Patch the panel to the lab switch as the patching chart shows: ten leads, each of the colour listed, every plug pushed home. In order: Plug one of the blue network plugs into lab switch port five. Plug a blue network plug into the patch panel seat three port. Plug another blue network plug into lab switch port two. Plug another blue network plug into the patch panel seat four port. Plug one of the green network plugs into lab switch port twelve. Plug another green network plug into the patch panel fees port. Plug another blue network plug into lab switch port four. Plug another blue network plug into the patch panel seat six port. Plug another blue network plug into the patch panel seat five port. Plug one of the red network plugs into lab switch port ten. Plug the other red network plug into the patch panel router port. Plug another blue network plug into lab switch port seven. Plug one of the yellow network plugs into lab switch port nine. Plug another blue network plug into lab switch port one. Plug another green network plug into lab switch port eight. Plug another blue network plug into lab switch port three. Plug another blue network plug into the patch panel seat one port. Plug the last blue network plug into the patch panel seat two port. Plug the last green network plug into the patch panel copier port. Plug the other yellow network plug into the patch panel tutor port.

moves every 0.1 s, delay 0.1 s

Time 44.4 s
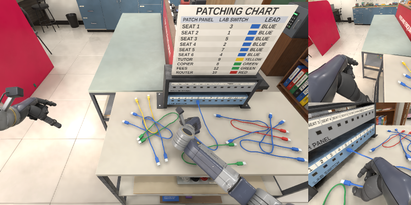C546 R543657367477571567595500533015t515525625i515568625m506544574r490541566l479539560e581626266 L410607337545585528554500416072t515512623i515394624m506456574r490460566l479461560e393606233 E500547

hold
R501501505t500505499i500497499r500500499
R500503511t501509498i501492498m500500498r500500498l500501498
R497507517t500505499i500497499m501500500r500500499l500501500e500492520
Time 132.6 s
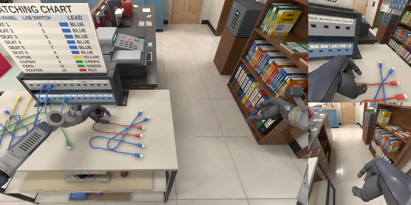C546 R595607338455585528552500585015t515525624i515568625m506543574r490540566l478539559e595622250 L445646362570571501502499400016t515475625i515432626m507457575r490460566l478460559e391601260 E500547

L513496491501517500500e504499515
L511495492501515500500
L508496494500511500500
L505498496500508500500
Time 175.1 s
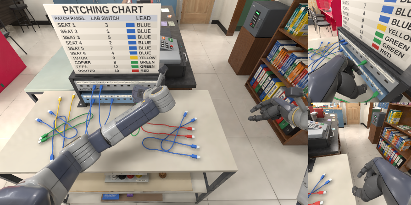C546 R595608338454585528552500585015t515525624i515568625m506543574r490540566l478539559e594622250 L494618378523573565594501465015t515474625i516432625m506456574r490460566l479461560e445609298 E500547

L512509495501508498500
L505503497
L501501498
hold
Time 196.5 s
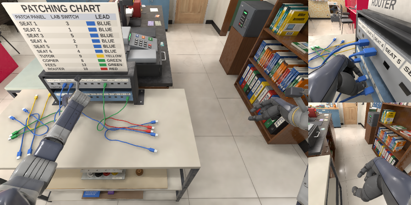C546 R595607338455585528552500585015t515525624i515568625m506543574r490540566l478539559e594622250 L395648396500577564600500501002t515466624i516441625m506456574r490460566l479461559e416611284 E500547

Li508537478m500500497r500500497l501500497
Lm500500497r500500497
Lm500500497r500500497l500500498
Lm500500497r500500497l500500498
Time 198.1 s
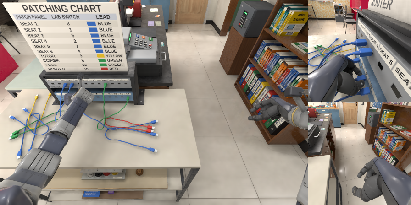C546 R595607339455585528552500585015t515525624i515568625m506543574r490540566l478539559e595622250 L395648398496577564600500506000t513462623i516440625m507455562r490457556l478459551e419609289 E500547

L499500496500503499500
hold
hold
Lt505466482i507536480m500501501r500500501l500500501
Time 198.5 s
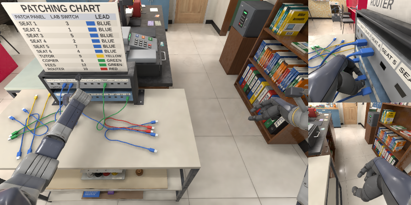C546 R595607338455585528552500585015t515525624i515568625m506543574r490540566l478539559e595622250 L395648397499576564600500502000t515462623i516440625m507455562r490457556l478459551e418611286 E500547

Lt503483493i504521491m500501505r500501502l501502502
Lt501502500i500502499m500501509r500502505l501502505
Lt500510501i499494500m499499508r500502508l501502507
Lt498510501i496493500m499500506l500501506
L500499499t498509501i497494500m500501504r500501505
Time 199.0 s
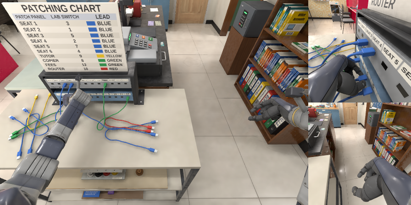C546 R595607338455585528552500585015t515525624i515568625m506543574r490540566l478539559e594622250 L395648397499577564600499502004t516466624i517439625m507456570r490459561l479461556e418611286 E500547

Lt498508501i497496500r500500502
Lt498508501i497498500l501500501
hold
Lt499508501
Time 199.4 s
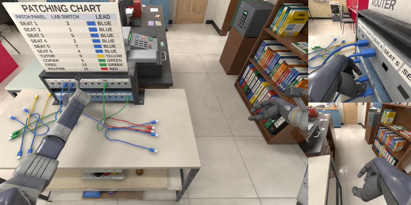C546 R595607338455585528552500585015t515525624i515568625m506543574r490540566l478539559e595622250 L395648397499577564600500502011t515470624i515433626m507457574r490460566l478461559e418611286 E500547

L501499499i499500499
L501496497
L504491492t499507500i499501499
L506485486e495505490
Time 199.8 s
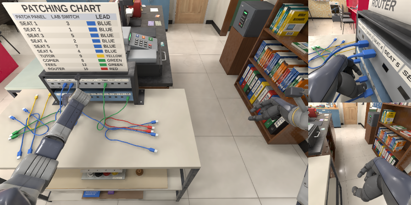C546 R595607338455585528552500585015t515525624i515568625m506543574r490540566l478539559e595622250 L394648396499577564600500502013t515472624i515433625m507457574r490459566l479461560e417611285 E500547

L511480481i499501500e495506487
L516477478t499503501
L516474478500502501500t500496500
L513472480500504501500t501494500
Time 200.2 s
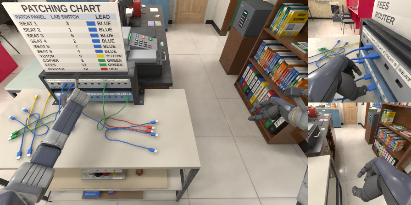C546 R595607338455585528552500585015t515525624i515568625m506543574r490540566l478539559e594623250 L399640389499576564600499502018t514478624i515433625m507457574r490459566l479461560e416614279 E500547

L509468482500505500500t501491498i501506499m500500499l500500499
L504465484500506500500t500498500i500501500m499500500l500499500e491499492
L505467486501508500500e490498493
L511474487501511500500i500497501l500500501
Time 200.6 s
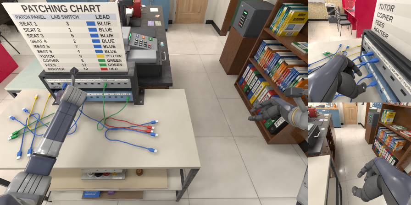C546 R595608338455585528552500585015t515525624i515568625m506543574r490540566l478539559e594623250 L404627382504576565600500495009t515471624i515437625m506457574r490459566l479461559e414616275 E500547

L522484488501513500500t500502500i500497500
L533494489501515500500t500502500i500497500
L541499490501517499500e504508488
L543498491501518499500e503506491
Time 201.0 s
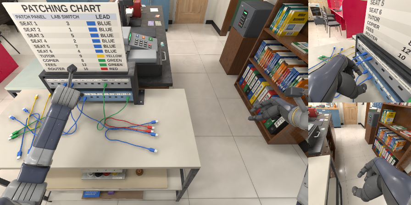C546 R595607338455585528552500585015t515525624i515568625m506543574r490540566l478539559e595622250 L414619377516575564597500476014t515474624i515433625m506457574r490459566l479461560e414618270 E500547

L544496492501518500500e503504494
L545495492501518499500e503503497
L545496493501518499500e503502499
L545499494501518499500e503502499
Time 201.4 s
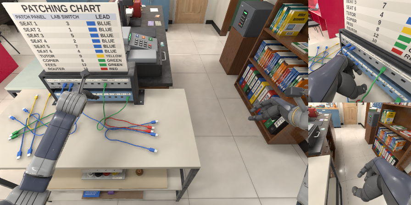C546 R595607338455585528552500585015t515525624i515568625m506543574r490540566l478539559e594622250 L434618373533574558587500450015t515474624i515432625m506457574r490459566l479461560e415620267 E500547

L544506494501518499500e504503497
L542513494501518499500e505505494
L540522494501518499500e506507491
L537529494501518499500e507507488
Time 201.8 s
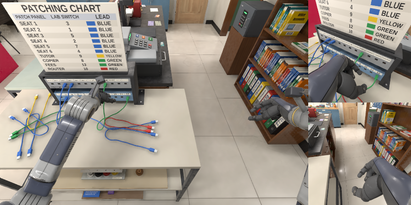C546 R595607338455585528552500585015t515525624i515568625m506543574r490540566l478539559e594622250 L454620371548573548570500429015t515474624i515432625m506457574r490459566l479461560e417622265 E500547

L535532494501518499500
L535532495500518499500
L536531495500518499500
L537530496501518498500e497497506
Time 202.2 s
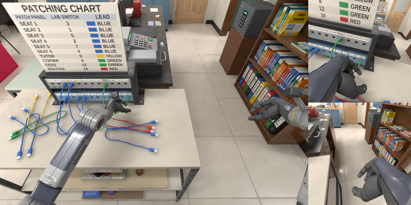C546 R595607338455585528552500585015t515525624i515568625m506543574r490540566l478539559e594622250 L471634368560573533548500412015t515474624i515432625m506457574r490459566l479461560e419625261 E500547

L534529496501516498500e496495509
L528528496500513499500e497495510
L520526497500509500500e499497508
L511523498
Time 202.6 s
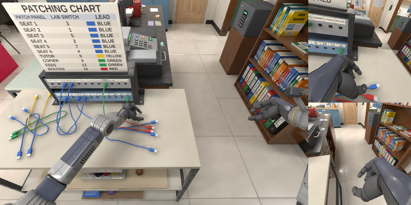C546 R595608338455585528552500585015t515525624i515568625m506543574r490540566l478539559e594623250 L486647366568571518526499403015t515474624i515432625m506457574r490459566l479461560e418623264 E500547

L505518499500502500500
L502513499
L500507499
hold
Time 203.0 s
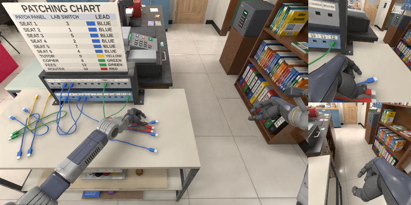C546 R595608338455585528552500585015t515525624i515568625m506543574r490540566l478539559e594622250 L490656366569571514521500402015t515474624i515432625m506457574r490459566l479461560e419623265 E500547

L500500499
hold
hold
L504501501
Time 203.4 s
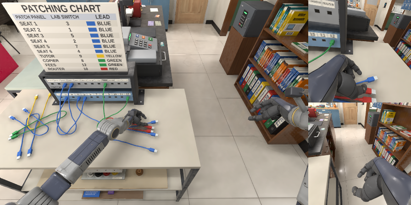C546 R595608338455585528552500585015t515525624i515568625m506543574r490540566l478539559e594622250 L490657366569571514521500402015t515474624i515432625m506457574r490459566l479461560e419624265 E500547

L509504502t501499500
L516507504501500499500
L520510506t500499500
L516512505t500495499i500504499m500500499l500500499
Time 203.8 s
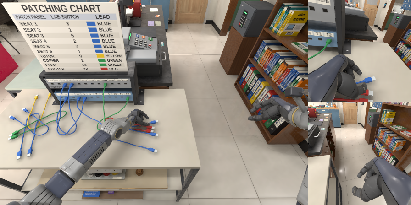C546 R595607338455585528552500585015t515525624i515568625m506543574r490540566l478539559e594622250 L494658367569571515521500402015t515474624i515432625m506457574r490459566l479461560e422624267 E500547

L510512503t500497500i500502500m501500500
L505510501t500496500i500503500
L501507500t500497501m500500501l501500500
Lt499497500i500503500
